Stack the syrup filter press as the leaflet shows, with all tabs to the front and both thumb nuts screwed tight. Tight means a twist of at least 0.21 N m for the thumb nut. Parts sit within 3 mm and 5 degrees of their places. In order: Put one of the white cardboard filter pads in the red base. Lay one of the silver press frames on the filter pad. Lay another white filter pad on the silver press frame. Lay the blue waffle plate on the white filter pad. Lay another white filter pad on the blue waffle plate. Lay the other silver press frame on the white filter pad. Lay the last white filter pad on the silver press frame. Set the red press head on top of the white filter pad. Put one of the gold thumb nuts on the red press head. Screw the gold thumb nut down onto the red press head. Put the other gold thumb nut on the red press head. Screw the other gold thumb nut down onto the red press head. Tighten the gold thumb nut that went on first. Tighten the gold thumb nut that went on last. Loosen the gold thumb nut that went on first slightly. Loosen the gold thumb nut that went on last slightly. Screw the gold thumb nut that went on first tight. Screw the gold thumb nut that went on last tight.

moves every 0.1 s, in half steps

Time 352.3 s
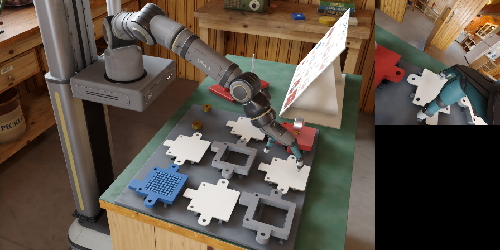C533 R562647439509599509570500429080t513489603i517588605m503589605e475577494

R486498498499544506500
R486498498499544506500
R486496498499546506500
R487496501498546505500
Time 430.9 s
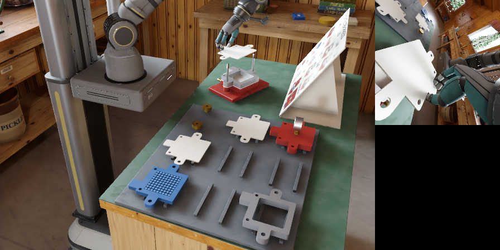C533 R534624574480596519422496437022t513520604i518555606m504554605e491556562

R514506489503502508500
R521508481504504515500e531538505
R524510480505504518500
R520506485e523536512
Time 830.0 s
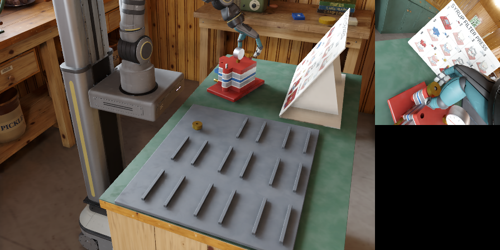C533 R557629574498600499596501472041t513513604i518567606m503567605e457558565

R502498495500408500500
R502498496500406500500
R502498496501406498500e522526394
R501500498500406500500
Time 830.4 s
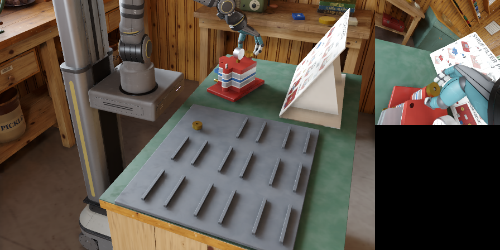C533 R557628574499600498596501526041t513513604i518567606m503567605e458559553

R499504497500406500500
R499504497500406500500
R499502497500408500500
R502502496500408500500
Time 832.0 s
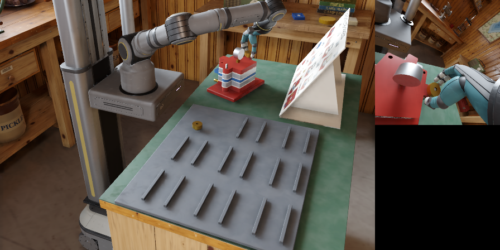C533 R556629573501600500462501593041t513513604i518567606m503567605e495592529

R498500499
hold
hold
Rt500503500i500497500m500497500
Rt500508500i500491500m500492500
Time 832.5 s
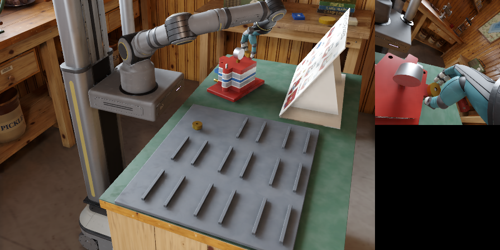C533 R556629573501600500462501593039t513514604i518566606m503565605e495592529

Rt499512500i500488500m500488500
Rt499511500i500489500m500489500
Rt500509498i499493498m500497499
Rt502520493i499487495m501495497
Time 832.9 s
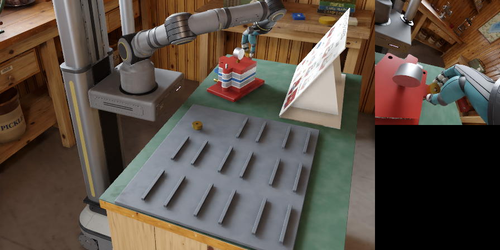C533 R556629573501600500462501593024t513520605i518557606m503558606e495592529

Rt504532486i499480491m501491495
Rt504532486i499479492m501490496
R500498500500504500500t503532486i499477492m500488496
R500496500500524500500
R500496500500542500500t503532485i497478491
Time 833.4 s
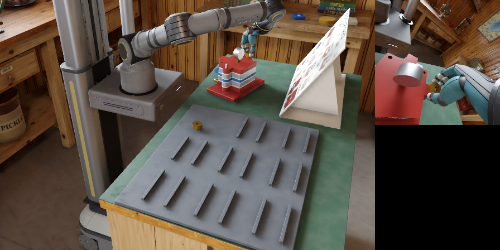C533 R556629573501600500466501594021t513523604i522555605m503558605e494592528

R500498500500538500500t504533484m501487495
R502498501500522500500
R504498500t505536482i499475489
Rm501487495
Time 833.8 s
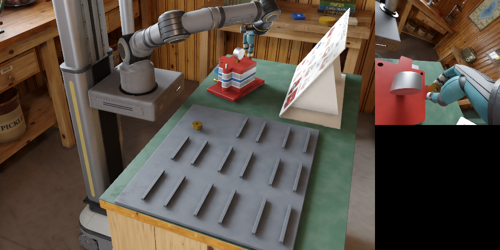C533 R556629573501600499482501598021t515523604i517557605m503557605e490590526

Rt502535482
hold
Rt502534483i494478490
R500496500
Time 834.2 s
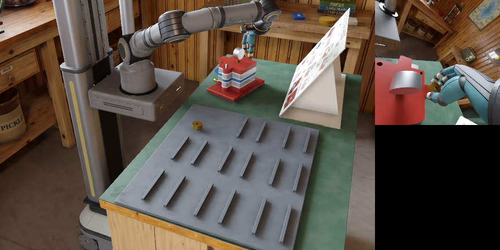C533 R556629573501600499482501598020t515523604i523555605m504557605e490590526

Rt502533484i494479491
Rt502532485i494480491m500488495
hold
Rt502531486i494480492
R502496501
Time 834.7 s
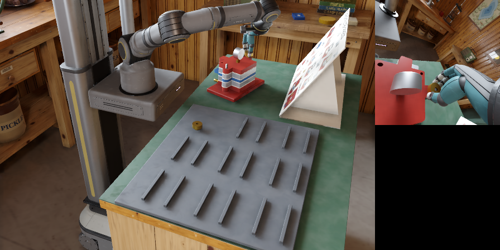C533 R555629573501600499482501598021t514523604i518556605m503557605e490590526

Rt502532485i498478491
R504496502501514498500
R504498502501536498500
R504498502500544500500
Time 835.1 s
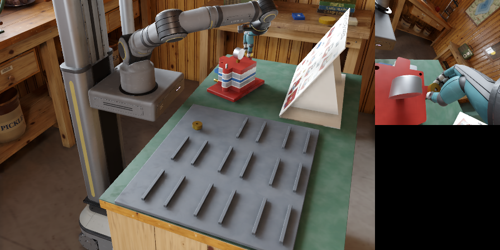C533 R555629574501600499493501600021t516523604i516556605m502556605e488589525

R504498500500532500500
hold
Rt500533485
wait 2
Rt499533485
hold
R504498500500504500500
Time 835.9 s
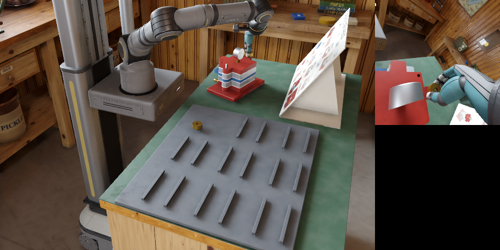C533 R555629574501600499503501600021t515523604i516556605m502557605e484587524

R504498500500520500500
R504496500500542500500t498533484
R504498500501542498500
R504498500501528498500
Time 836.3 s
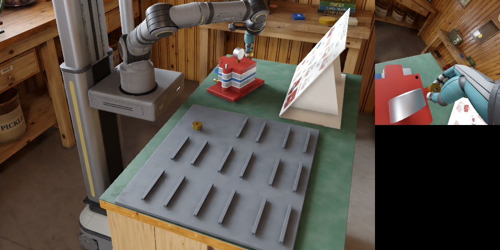C533 R555629574500600499519501598021t514523604i516556605m502557605e480584524

hold
hold
hold
hold
hold
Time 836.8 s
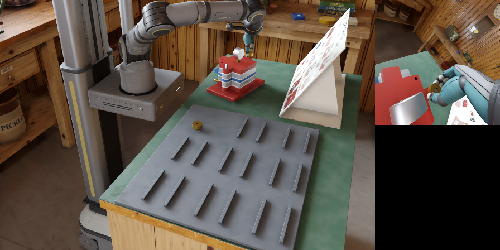C533 R555629574501600499524501597021t513522604i516556605m502557605e479583524

R507498499500524500500t499534483i501477490m502488495
R505498498500544500500
R505498498500542500500
Rt500534484i494483493
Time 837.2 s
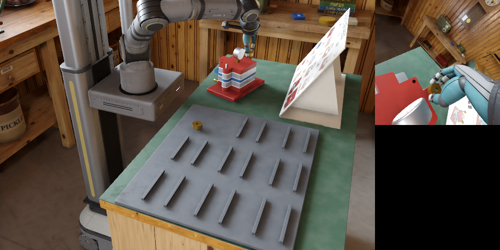C533 R555629574500600499542501591019t508523604i525550604m505559605e474579525

Rt504534485i492487495
hold
Rt507533485i495484494m499486495
Rt505526490i498487495m500489496
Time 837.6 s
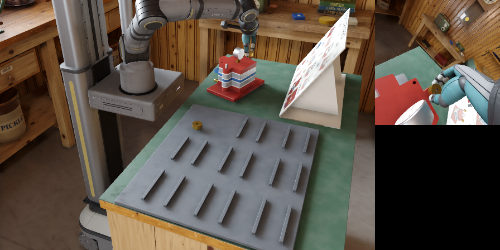C533 R555629574500600499543501590021t508522604i519554605m503558605e473578525

Rt501509498i500495499m501496499
Rt499500500i501500500m501501500
Rt498499500i500501500m501502500
Rt498499499i500501499m500503500
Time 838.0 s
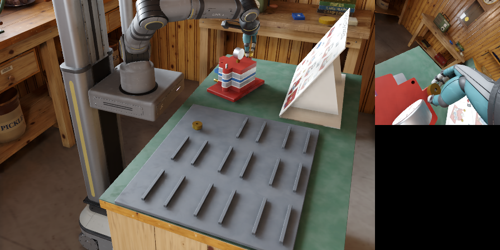C533 R556629574500600499543501590026t509519604i521556605m504560605e474578525

Rt498499499i500501499m500503500
Rt499495499i500505500m500506500
Rt502491500i498511500m500508500
Rt504492500i498512500m499505500
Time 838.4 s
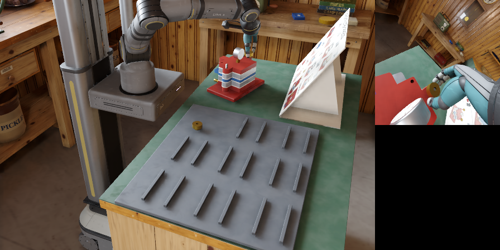C533 R556629574500600499544501590035t508515604i521561605m504565605e474578525

Rt504496501i497507500m499501500
Rt503500500i498501500
hold
Rt501501500
